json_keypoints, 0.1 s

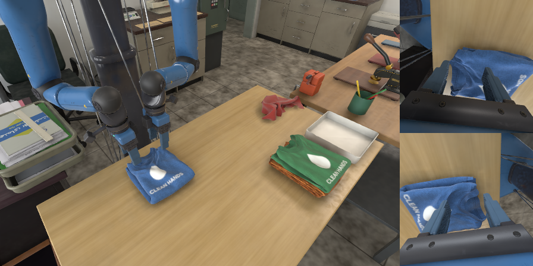R 279 -106 78, 4 8 -100, -99 -16 -6, 64. L 262 4 78, 6 -6 -100, 99 16 5, 64. Base. Camera 851 -196 650, -63 40 -66, 54 84 0
{"right": {"points": [273.4, -116.1, 197.8, 320.0, -99.3, 80.7, 237.2, -112.7, 76.0]}, "left": {"points": [254.5, 10.6, 197.3, 303.1, 10.3, 79.8, 220.1, -3.2, 75.7]}, "base": [0.0, 0.0, 0.000]}

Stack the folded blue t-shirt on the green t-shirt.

{"right": {"points": [273.9, -117.4, 190.6, 322.4, -100.4, 73.5, 235.6, -114.4, 68.7]}, "left": {"points": [254.5, 10.6, 190.0, 305.9, 10.2, 73.0, 219.0, -4.0, 68.0]}}
